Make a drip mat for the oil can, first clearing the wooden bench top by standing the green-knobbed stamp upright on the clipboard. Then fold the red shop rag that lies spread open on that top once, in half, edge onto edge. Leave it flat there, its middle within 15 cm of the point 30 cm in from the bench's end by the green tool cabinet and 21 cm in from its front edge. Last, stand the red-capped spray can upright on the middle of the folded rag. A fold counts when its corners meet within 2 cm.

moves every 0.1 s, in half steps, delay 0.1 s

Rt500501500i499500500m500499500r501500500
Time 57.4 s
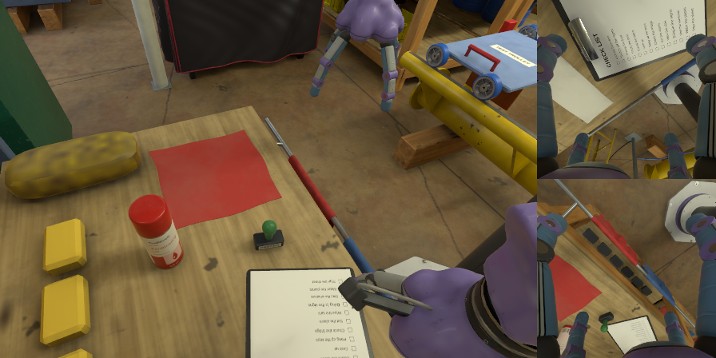C549 R550599411500600500545500411195t500390679i609500679m500609679r391500679 L543611267500600500455500589195t500610679i610500679m500390679r390500679

R487506490490500500500t500512500i488500500m500488500r512500500 L504502488500498500500
R467516477477498497500 L510502467498496499500
R456522468467498497500t500510499i489500499m500489499r511500499 L514504450497494498500
R453522466463500499500t500506499i490500499m500490499r510500499 L517506440495492496500
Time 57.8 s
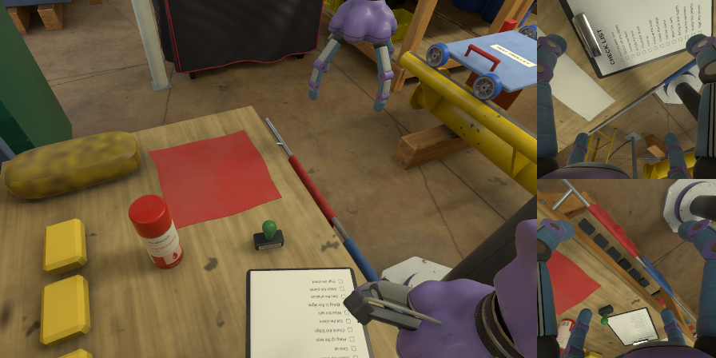C549 R546601407501599489546490412177t500402679i598500679m500598679r402500679 L544611262501600499453501588195t500610679i610500679m500390679r390500679

R455522467460502499500t500505500i489500500m500489500r511500500 L521506438494490498500
R456522468460502502500t500506500i488500500m500488500r512500500 L521506435496490499500
R458522469461502505500t500507500i487500500m500487500r513500500 L521508435497490498500
R460520470461504505500t500508500i488500500m500488500r512500500 L524506435495490496500
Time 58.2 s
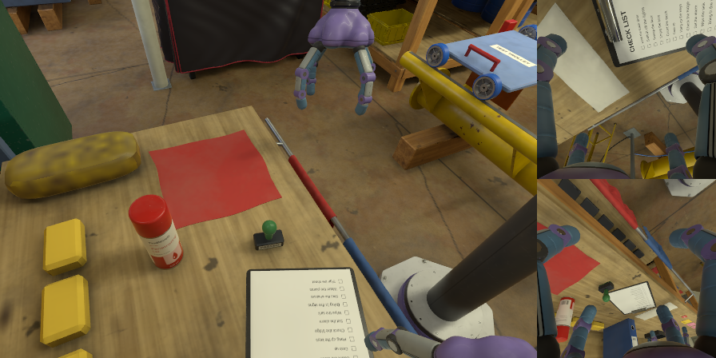C549 R537605399501593462545466417155t500409679i584500679m500584679r416500679 L549612249502600496447504585195t500610679i610500679m500390679r390500679

R461522475462506506500t500508500i488500500m500488500r512500500 L525504436494492498500
R464520474463506509500t500509500i488500500m500488500r512500500 L527502437494492498500
R469520475463508509500t500509500i488500500m500488500r512500500 L528502438496490499500
R472520478463510509500t500510500i488500500m500488500r512500500 L527502437497490498500
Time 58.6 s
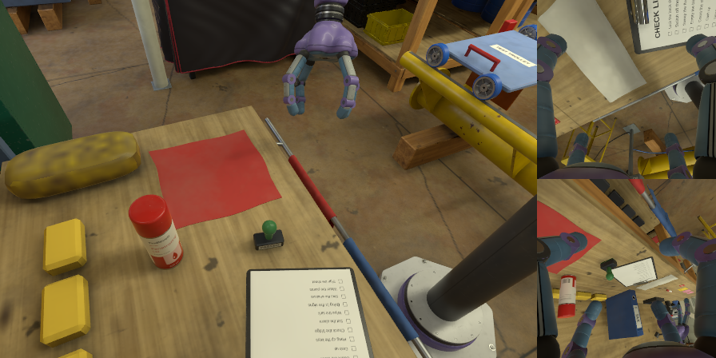C549 R528610392495577437544445429126t500422679i568500679m500568679r432500679 L555613234504600492441509580195t500610679i610500679m500390679r390500679

R474520482464512510500t500510500i488500500m500488500r512500500 L527502437495492496500
R476518481464514513500t500511500i488500500m500488500r512500500 L528500438494492498500
R479518481467516512500t500512500i488500500m500488500r512500500 L524502447496492499500
R483516479467518512500t500512500i488500500m500488500r512500500 L521502458497492498500
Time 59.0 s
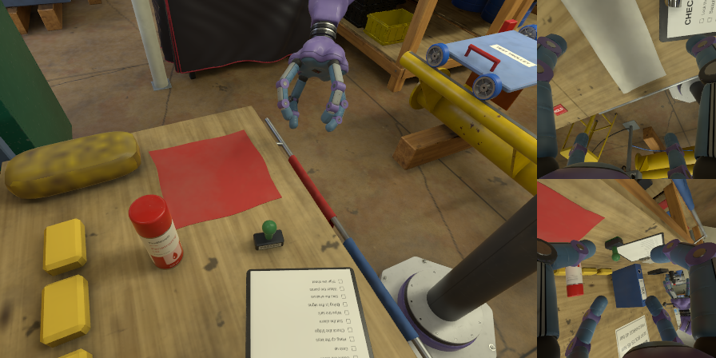C549 R523613388483558421543432441098t500436679i553500679m500553679r447500679 L560613221506599490436512576195t500610679i610500679m500390679r390500679

R484516482467518512500t500512500i488500500m500488500r512500500 L513500474
R485514483469520514500t500512500i488500500m500488500r512500500
R488514483470522512500t500512500i489500500m500489500r511500500 L500500497
R492514484473526512500t500512500i495500500m500495500r505500500
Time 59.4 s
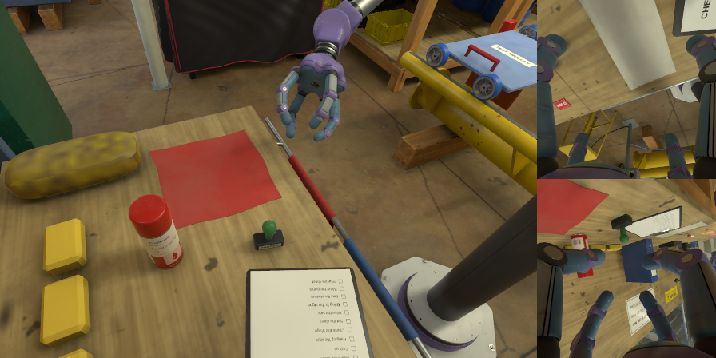C549 R519615385469540414542425449072t500449679i541500679m500541679r459500679 L562613217508599489435513575195t500610679i610500679m500390679r390500679

R495514483474528513500t500512500i496500500m500496500r504500500 L500500500
R496514482477530513500t500502500
R495514481480532512500t500507497i484500494m500484494r516500494
R496514479486532514500t500505500i499500500m500499500r501500500
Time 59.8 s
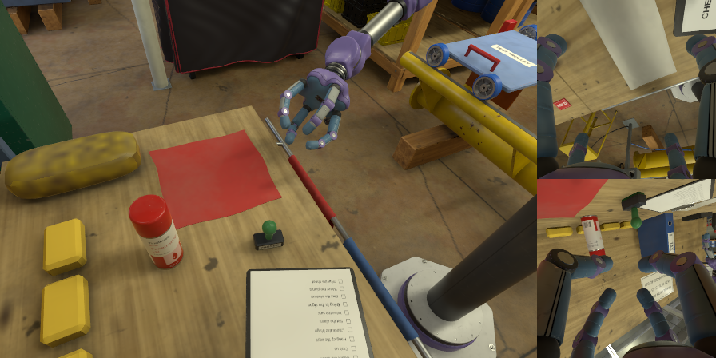C549 R517617381446520418539420455053t500461678i533500678m500533678r467500678 L562613217508599489435513575195t500610679i610500679m500390679r390500679

R496508476492534514500t500511497i488500495m500488495r512500495
R497506478497534513500t500518492i478500488m500478488r522500488
R499502482501534508500t500499501i506500502m500506502r494500502
R497496488503534505500i514500506m500514506r486500506
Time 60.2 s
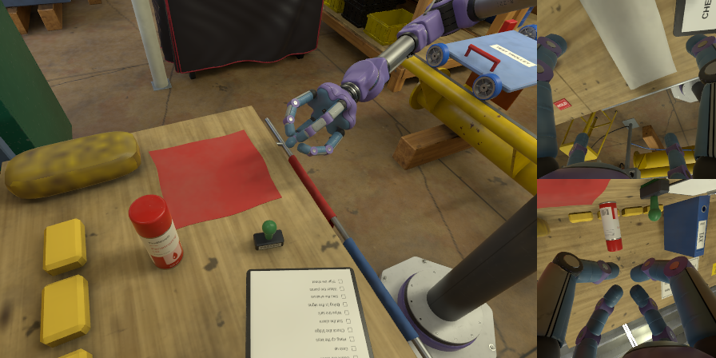C549 R516619378427512433535422448022t500476673i517500671m500517671r483500671 L562613217508599489435513575195t500610679i610500679m500390679r390500679

R497492490503532500500
R496492492502530494500
R495492491504526488500
R492492491505520484500
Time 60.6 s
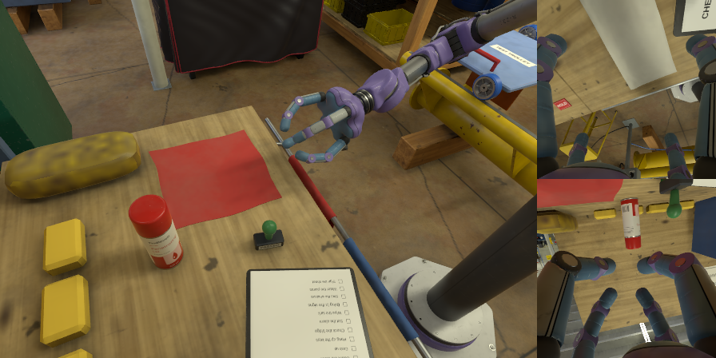C549 R515618377416515449522422441049t500466678i534500679m500534679r466500679 L562613217508599489435513575195t500610679i610500679m500390679r390500679

R490492487506516482500
R490492484508512481500
R488494480509508479500
R485494480510504477500
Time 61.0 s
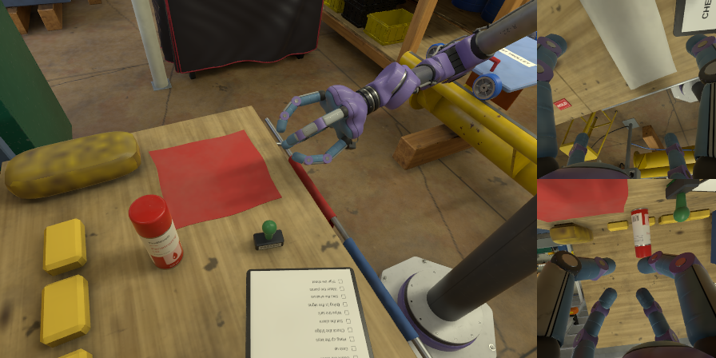C549 R512616374414529459505424436049t500466679i534500679m500535679r465500679 L562613217508599489435513575195t500610679i610500679m500390679r390500679

R486494479510502477500
R486494476511500476500
R487496474511498476500
R487496472513496477500
